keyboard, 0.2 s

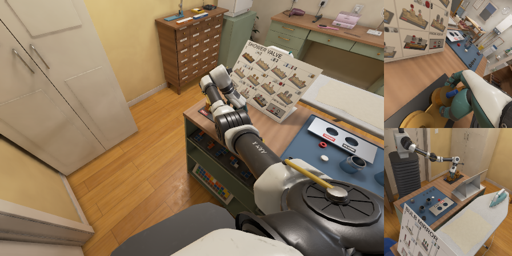R 224 578 583, 0 100 1, 91 0 -42, 49, tips 12 14 124, 25 78 126, 6 79 126, -10 43 56, -22 42 51. Base. Head -25 50. Camera 643, 0 77 63, 100 0 0

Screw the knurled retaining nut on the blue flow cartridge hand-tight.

> w1 q11 z16 thumb 2 -5 0 index -1 6 0 middle 1 9 0 ring 0 -2 6 little -1 -1 4
